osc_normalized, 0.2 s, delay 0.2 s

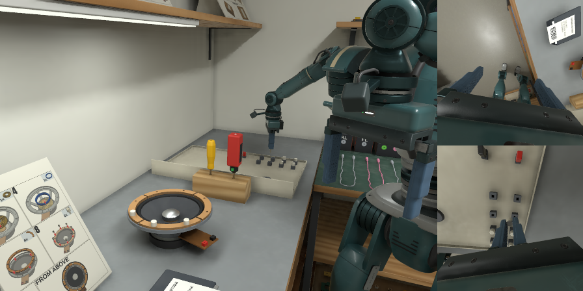R -128 -694 79, 0 0 -100, -58 -81 0, 13. L 457 120 336, 0 0 -100, 0 -100 0, 110. Base. Camera 852 353 524, -53 -79 -30, -83 55 2

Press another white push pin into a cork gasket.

[0.243, 0.006, 0.059, -0.006, 0.004, 0.138, 1.00, 0.000, 0.000, 0.000, 0.000, 0.000, 0.000, -1.00, 0.000, 0.000, 0.000]
